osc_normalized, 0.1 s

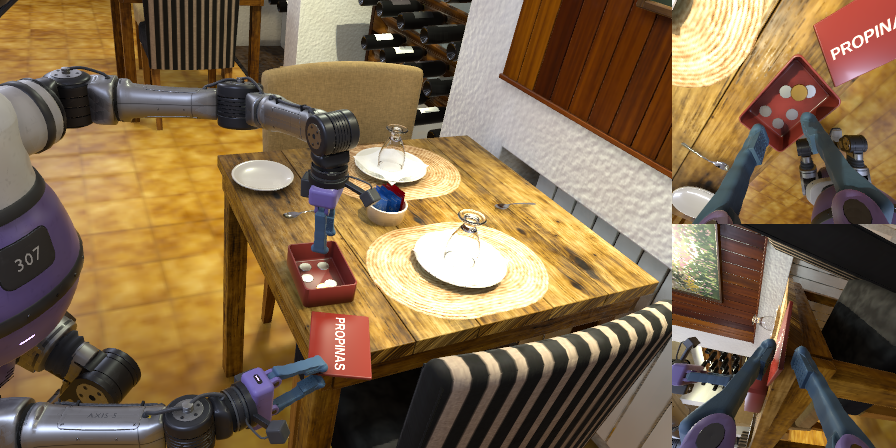R 699 41 1, 56 83 0, 0 0 -100, 21. L 611 258 105, 3 3 -100, 15 -99 -3, 42. Camera 885 -554 696, -25 80 -55, 92 37 12

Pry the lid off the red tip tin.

[0.000, -0.001, 0.000, 0.000, 0.000, 0.000, 0.56, 0.003, 0.001, 0.001, -0.010, 0.005, 0.016, 0.16]
